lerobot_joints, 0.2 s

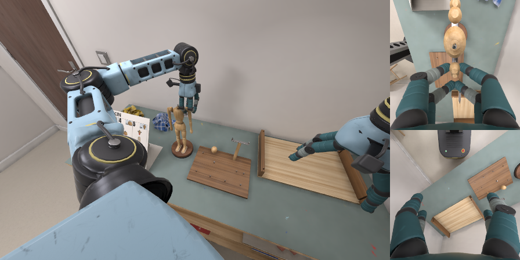R joints 93 11 -65 91 94 -116 -8, 412 7 435, 0 0 -100, 0 100 0, 112, tips 19 -66 131, 19 66 131, -19 66 131, -19 -66 131. L joints 67 91 -61 100 -86 95 41, 404 478 314, 1 -5 -100, 85 52 -1, 11, tips 19 13 130, 19 -14 131, -19 -6 128, -19 6 128. Torso joints 808. Base. Head 52 46. Camera 104 66 710, 43 55 -72, 78 -62 0
{"right_j1.pos": 93.2, "right_j2.pos": 10.7, "right_j3.pos": -64.9, "right_j4.pos": 91.2, "right_j5.pos": 93.9, "right_j6.pos": -115.6, "right_j7.pos": -8.0, "right_grip.pos": 100, "right_thumb_x.pos": 18.6, "right_thumb_y.pos": -65.8, "right_thumb_z.pos": 131.2, "right_index_x.pos": 18.6, "right_index_y.pos": 65.7, "right_index_z.pos": 131.2, "right_middle_x.pos": -18.6, "right_middle_y.pos": 65.7, "right_middle_z.pos": 131.2, "right_ring_x.pos": -18.6, "right_ring_y.pos": -65.7, "right_ring_z.pos": 131.2, "left_j1.pos": 67.1, "left_j2.pos": 90.8, "left_j3.pos": -60.5, "left_j4.pos": 100.3, "left_j5.pos": -85.8, "left_j6.pos": 94.9, "left_j7.pos": 41.3, "left_grip.pos": 10, "left_thumb_x.pos": 19.3, "left_thumb_y.pos": 13.1, "left_thumb_z.pos": 130.5, "left_index_x.pos": 18.6, "left_index_y.pos": -14.2, "left_index_z.pos": 130.6, "left_middle_x.pos": -18.6, "left_middle_y.pos": -5.5, "left_middle_z.pos": 128.3, "left_ring_x.pos": -18.6, "left_ring_y.pos": 5.6, "left_ring_z.pos": 128.2, "t1.pos": 808.2, "forward.pos": 0.0, "left.pos": 0.0, "turn_left.pos": 0.0, "pan.pos": 51.6, "tilt.pos": 45.7}

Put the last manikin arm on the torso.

{"right_j1.pos": 93.2, "right_j2.pos": 10.7, "right_j3.pos": -64.9, "right_j4.pos": 91.2, "right_j5.pos": 93.9, "right_j6.pos": -115.6, "right_j7.pos": -7.9, "right_grip.pos": 100, "right_thumb_x.pos": 18.6, "right_thumb_y.pos": -65.8, "right_thumb_z.pos": 131.2, "right_index_x.pos": 18.6, "right_index_y.pos": 65.7, "right_index_z.pos": 131.2, "right_middle_x.pos": -18.6, "right_middle_y.pos": 65.7, "right_middle_z.pos": 131.2, "right_ring_x.pos": -18.6, "right_ring_y.pos": -65.7, "right_ring_z.pos": 131.2, "left_j1.pos": 66.9, "left_j2.pos": 91.2, "left_j3.pos": -60.7, "left_j4.pos": 100.6, "left_j5.pos": -85.7, "left_j6.pos": 94.5, "left_j7.pos": 41.2, "left_grip.pos": 0, "left_thumb_x.pos": 19.2, "left_thumb_y.pos": 0.9, "left_thumb_z.pos": 125.4, "left_index_x.pos": 17.6, "left_index_y.pos": 6.8, "left_index_z.pos": 120.7, "left_middle_x.pos": -18.6, "left_middle_y.pos": 5.5, "left_middle_z.pos": 122.2, "left_ring_x.pos": -18.6, "left_ring_y.pos": -6.2, "left_ring_z.pos": 122.1, "t1.pos": 808.2, "forward.pos": 0.0, "left.pos": 0.2, "turn_left.pos": 0.0, "pan.pos": 51.5, "tilt.pos": 45.7}
